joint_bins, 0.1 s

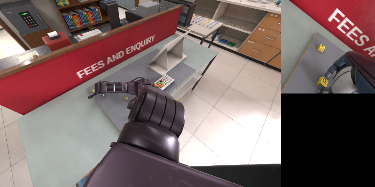R joints 16 48 -27 80 17 -60 65, 487 -416 27, 0 1 -100, 73 -68 0, 11, tips 13 23 105, 13 56 105, 5 37 62, -9 33 56, -18 33 50. Torso joints 715. Base. Head -72 54. Camera 72 -73 676, 18 -55 -81, -95 -30 0

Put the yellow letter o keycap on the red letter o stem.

128 128 128 128 128 128 128 18 128 130 128 128 127 128 128 128 128 128 128 128 128 128 128 128 128 128 128 128 128
